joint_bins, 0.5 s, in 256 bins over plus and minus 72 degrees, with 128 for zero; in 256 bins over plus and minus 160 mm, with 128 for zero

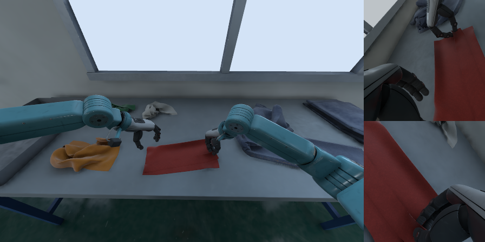R joints 70 35 -59 109 53 -90 39, 514 -135 27, -24 -10 -97, 90 36 -26, 6, tips 16 40 121, 21 58 124, 4 62 124. L joints 106 51 -98 114 79 -48 17, 520 134 82, 0 0 -100, -64 77 0, 52, tips 15 -13 125, 21 -80 125, 4 -80 125. Torso joints 204. Base. Head 0 40. Camera 198 0 467, 77 0 -64, 0 -100 0

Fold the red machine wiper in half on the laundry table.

128 128 128 129 128 128 129 0 129 136 124 128 122 125 128 124 126 128 128 128 128 128 128 128 139 128 128 128 128 128 128 128 128 128 128 128 128 128 128 128
